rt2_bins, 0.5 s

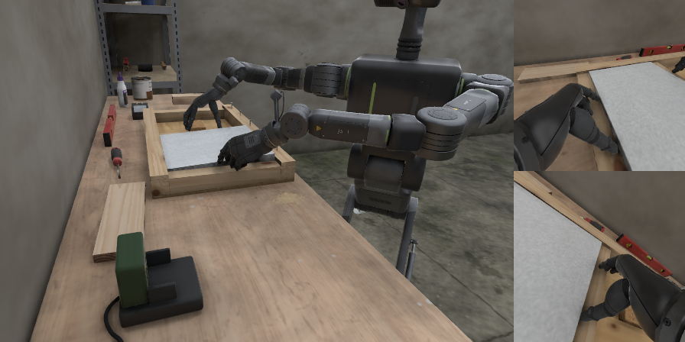R 173 -615 78, 4 0 -100, 65 -76 3, 96, tips 18 -8 123, 22 102 126, 4 106 125, -13 107 122, -28 104 102. L 380 -364 74, -43 -45 -79, -70 72 -3, 66, tips 16 11 123, 18 -95 127, 6 -44 74, -10 -40 67, -21 -39 60. Camera 1122 49 426, -82 -39 -41, -44 90 3

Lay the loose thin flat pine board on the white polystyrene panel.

0 127 128 129 128 128 128 0 125 125 128 128 128 128 128 128 128 128 128 128 128 128 128 128 129 129 128 128 128 66 128 128 128 126 119 126 128 128 128 128 128 128 128 128 128
